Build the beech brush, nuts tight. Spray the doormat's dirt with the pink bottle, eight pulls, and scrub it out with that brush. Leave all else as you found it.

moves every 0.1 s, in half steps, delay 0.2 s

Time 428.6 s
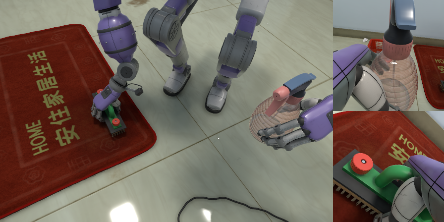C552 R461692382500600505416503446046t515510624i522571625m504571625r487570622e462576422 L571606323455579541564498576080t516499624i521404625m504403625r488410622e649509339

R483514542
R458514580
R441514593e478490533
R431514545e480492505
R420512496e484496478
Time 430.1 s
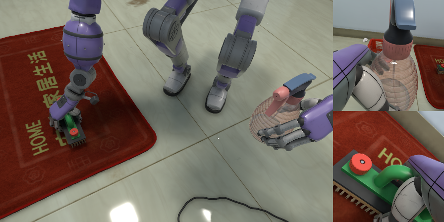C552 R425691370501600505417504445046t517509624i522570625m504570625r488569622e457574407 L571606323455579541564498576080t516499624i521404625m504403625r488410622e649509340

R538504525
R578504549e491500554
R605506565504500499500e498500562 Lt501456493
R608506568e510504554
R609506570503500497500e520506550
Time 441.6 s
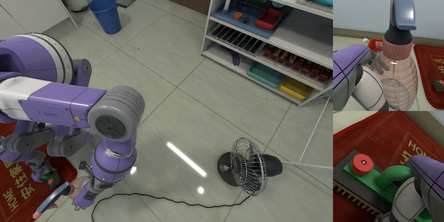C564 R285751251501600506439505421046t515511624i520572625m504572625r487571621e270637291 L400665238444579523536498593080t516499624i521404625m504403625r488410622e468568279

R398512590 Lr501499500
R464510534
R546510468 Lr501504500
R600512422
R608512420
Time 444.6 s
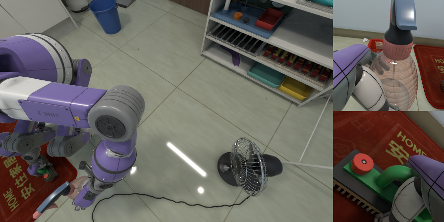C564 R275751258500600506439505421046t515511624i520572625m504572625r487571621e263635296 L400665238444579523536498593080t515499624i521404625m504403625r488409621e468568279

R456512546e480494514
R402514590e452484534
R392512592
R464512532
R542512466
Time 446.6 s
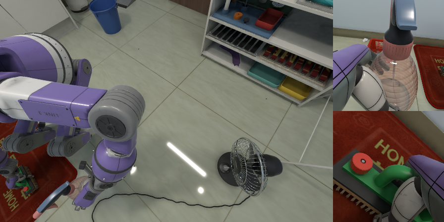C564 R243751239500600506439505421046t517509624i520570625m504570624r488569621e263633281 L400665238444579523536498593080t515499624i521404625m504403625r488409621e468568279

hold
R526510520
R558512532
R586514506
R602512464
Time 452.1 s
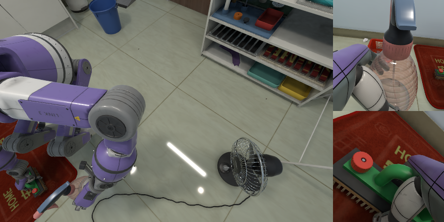C564 R260751242500600506439505421046t519511624i521572625m504571625r488570621e264634284 L400665238444579523536498593080t515499624i521404625m504403625r487409622e468568279

R580514444e568522460
R596514434
R542514482
R472514538
R426514574
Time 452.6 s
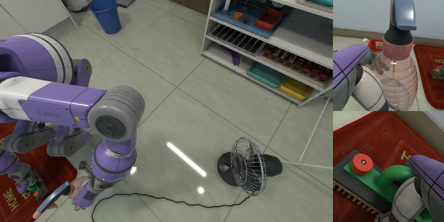C564 R268751235500600506439505421046t516511624i520572625m504572625r488571621e268635281 L400665238444579523536498593080t515499624i521404625m504403625r487409622e468568279

R412514584
R460514550
R520514508
R558514482e542516478
R582514470
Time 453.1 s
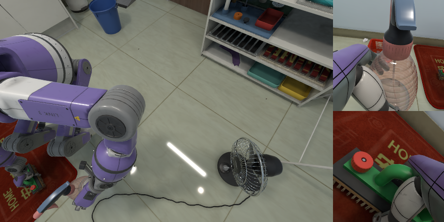C564 R257751244499600507439505421046t518511624i520572625m504572625r488570621e261633287 L400665238444579523536498593080t515499624i521404625m504403625r487409622e468568279

R592512464
R580512472
R526514508
R466514550
R422514580
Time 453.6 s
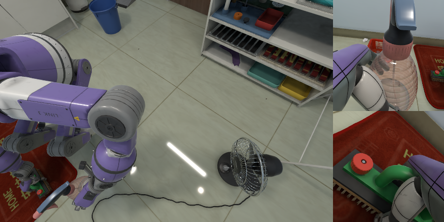C564 R272751237500600506439505421046t516511624i520572625m504572625r488571621e268635283 L400665238444579523536498593080t515499624i521404625m504403625r487409622e468568279

R410512582
R468512532e496502506
R538512474e536514472
R582512438
R592512432
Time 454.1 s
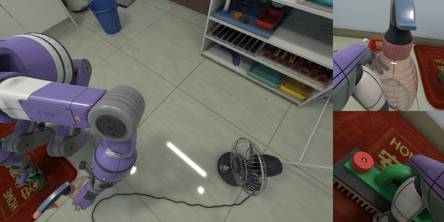C564 R260751248499600507438505421046t517511624i520572625m504571625r488570621e261633289 L400665238444579523536498593080t515499624i521404625m504403625r487409622e468568279

R534512486
R468512542
R424512576
R408514586
R434514560
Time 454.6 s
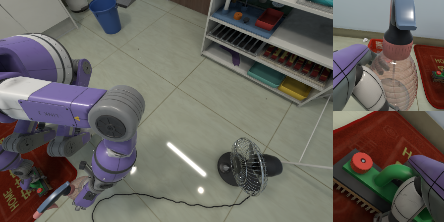C564 R268751242500600506439505421046t518511624i521572625m504572625r488570621e266635285 L400665238444579523536498593080t515499624i521404625m504403625r487409622e468568279

hold
hold
hold
R526514492e528512484
R564514466e548518468
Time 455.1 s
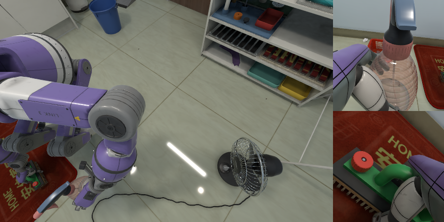C564 R259751250500600507439505421046t519511624i521572625m504571624r488570621e260633290 L400665238444579523536498593080t515499624i521404625m504403625r487409622e468568279

R600514442e570524458
R604514442
R540514492
R474514542
R426514576
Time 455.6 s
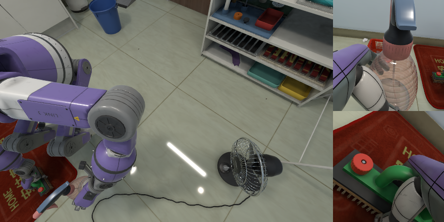C564 R272751240500600506438505421046t515511624i520572625m504572625r488571621e267635285 L400665238444579523536498593080t515499624i521404625m504403625r487409622e468568279

R412514584
R470514532 Lt502456493m500515499r502504500
R534514478e536514476
R578514442
R592514432
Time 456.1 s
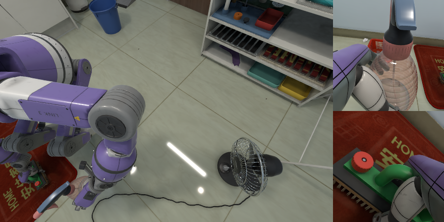C564 R262751250499600507438505421046t518511624i520572625m504571624r488570621e261634290 L400665238444579523536498593080t515499624i521404625m504403625r488409622e468568279

R534514484
R470514536
R426514574
R414514582
R470514534e498500506
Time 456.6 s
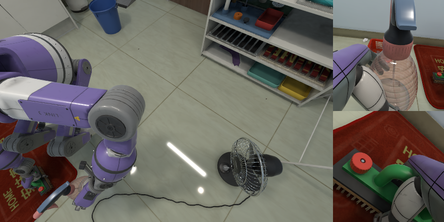C564 R269751244500600506439505421046t518511624i521572625m504572625r488570621e266635286 L400665238444579523536498593080t515499624i521404625m504403625r488409622e468568279

R536514478
R578512442
R592512432
R536512482
R468512536
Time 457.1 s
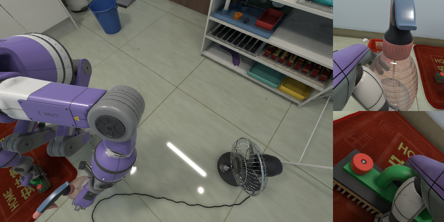C564 R270751243500600506439505421046t516511624i520572625m504572625r488571621e264635287 L400665238444579523536498593080t515499624i521404625m504403625r488409622e468568279

R424512572
R412512582e462488534
R464512546
R522512506
R562514482
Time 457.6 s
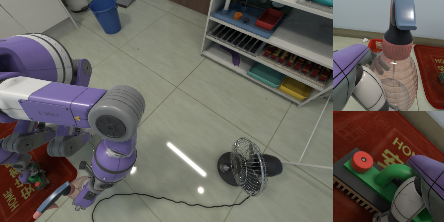C564 R262751251499600507439505421046t519511624i520572625m504571625r488570621e260633290 L400665238444579523536498593080t515499624i521404625m504403625r488409622e468568279

R586514472
R592514468
R582514474
R526514510
R466514550e488500516
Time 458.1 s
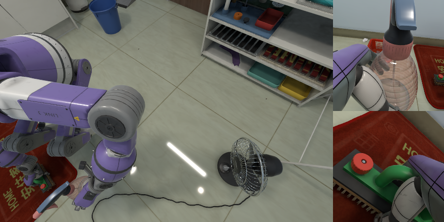C564 R275751245500600506438505421046t516511624i520572625m504572625r488571621e266636288 L400665238444579523536498593080t515499624i521404625m504403625r488409622e468568279

R422516580e466492530
R412516580
R468514532
R534514480
R578516444 Lt503456493r500504500
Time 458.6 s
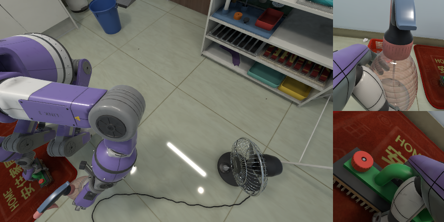C564 R266751254499600507439505421046t519511624i520572625m504571624r488570621e261634292 L400665238444579523536498593080t515499624i521404625m504403625r488409622e468568279

R594516434
R538514482
R468514540e492500510 Lr500502500
R424514574e468490528
R412514582e464488534
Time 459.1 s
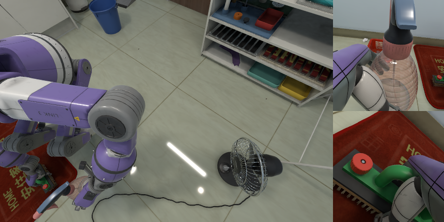C564 R275751247501600506439505421046t517511624i521572625m504572625r488571621e266636288 L400665238444579523536498593080t516499624i521404625m504403625r488410622e468568279

R468512532
R534512476
R578512440
R590514432
R532514484
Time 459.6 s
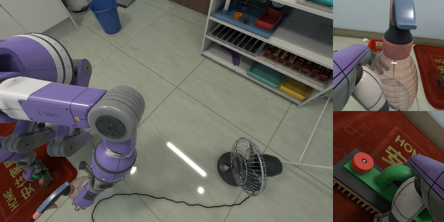C564 R272751249500600506439505421046t516511624i520572625m504572625r488571621e264635290 L400665238444579523536498593080t516499624i521404625m504403625r488410622e468568279

R468512538
R424514574e468490530
R414514586e464488532
R468514556
R534514522
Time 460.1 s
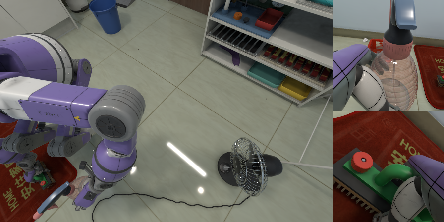C564 R267751254500600507439505421046t519511624i521572625m504571625r488570621e261634292 L400665238444579523536498593080t516499624i521404625m504403625r488410622e468568279

R578514504 Lt501456493r501503500
R604514496
R606514490
R592514494
R536514524
